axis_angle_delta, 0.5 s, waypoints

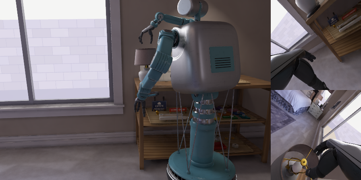R 517 166 1100, 0 0 -100, 53 85 0, 58, tips 15 11 124, 24 83 126, 6 84 125. L 192 375 631, 0 0 -100, -100 0 0, 96, tips 15 12 123, 21 -106 124, 4 -106 125. Base. Camera -1048 944 1097, 90 -39 -22, -40 -92 -2

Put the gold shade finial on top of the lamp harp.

right position: 1.6 -19.2 -1.5; rotation: -0.01 0.01 -1.00 19.1; gripper: 5.1; thumb: 0.0 0.1 0.0; index: 0.0 -0.3 0.0; middle: 0.0 -0.3 0.0
left position: 0.0 0.0 0.0; rotation: 0.13 0.89 0.44 0.1
